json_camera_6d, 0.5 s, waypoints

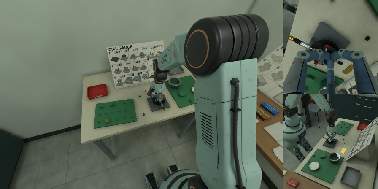R 98 19 751, 0 64 77, -35 -72 60, 3, tips 0 -10 133, 8 4 133, -8 5 134. Base. Head -17 50. Camera 649, 0 -64 -77
{"arm": {"position": [0.098, 0.019, 0.751], "rotation": [-0.938, 0.265, -0.222, -0.346, -0.719, 0.603], "gripper": 0.003, "thumb": [0.000, -0.010, 0.133], "index": [0.008, 0.004, 0.133], "middle": [-0.008, 0.005, 0.134]}, "base": [0.000, 0.000, 0.000], "head": [-0.297, 0.871]}

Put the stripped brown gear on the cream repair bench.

{"arm": {"position": [0.098, 0.015, 0.746], "rotation": [-0.941, 0.258, -0.222, -0.340, -0.715, 0.611], "gripper": 0.000, "thumb": [0.000, -0.007, 0.131], "index": [0.004, 0.002, 0.130], "middle": [-0.003, 0.002, 0.130]}, "base": [0.000, 0.000, 0.000], "head": [-0.298, 0.867]}
